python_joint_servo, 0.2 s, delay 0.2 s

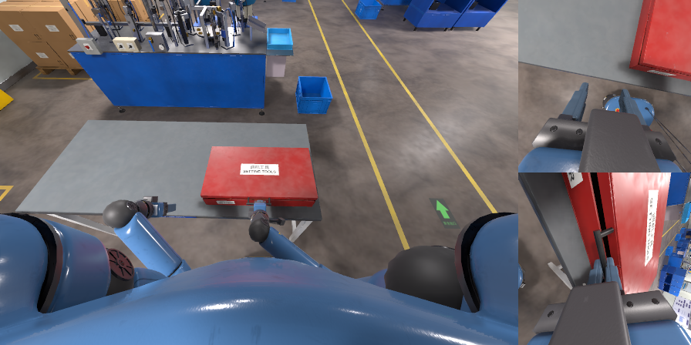R joints -52 -14 110 -37 -70 -32, 402 -4 905, 71 -1 -71, 71 -1 71, 10. L joints 43 -13 137 17 -105 -36, 348 381 1005, 42 0 -91, 0 -100 0, 59. Torso joints 759. Base. Head 0 58. Camera 99 2 1671, 53 0 -85, 0 -100 0
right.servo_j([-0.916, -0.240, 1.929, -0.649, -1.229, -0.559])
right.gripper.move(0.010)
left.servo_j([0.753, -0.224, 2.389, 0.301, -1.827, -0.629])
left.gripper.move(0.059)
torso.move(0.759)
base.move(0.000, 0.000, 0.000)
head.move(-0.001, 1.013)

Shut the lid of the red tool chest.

right.servo_j([-0.912, -0.239, 1.897, -0.658, -1.213, -0.555])
right.gripper.move(0.007)
left.servo_j([0.749, -0.225, 2.391, 0.299, -1.826, -0.627])
